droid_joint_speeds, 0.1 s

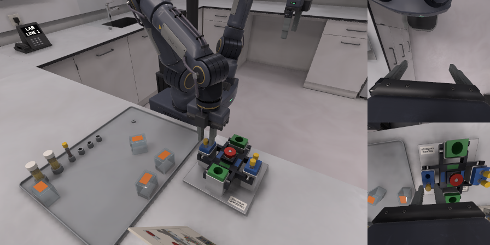R joints 97 5 74 108 -26 64 72, 332 -409 1030, 0 0 -100, 100 8 0, 26. L joints -45 8 -13 86 -15 98 32, 356 124 1226, 0 0 -100, 0 100 0, 110. Torso joints 530. Base. Camera 584 -817 1471, -50 60 -62, 78 63 -2

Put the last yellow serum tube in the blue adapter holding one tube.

[0.36, -0.93, -0.53, -0.13, 1.14, 0.06, -1.30, 0.73, 0.00, 0.00, 0.00, 0.00, 0.00, 0.00, 0.00, 0.00, 0.000, 0.000, 0.000, 0.00]
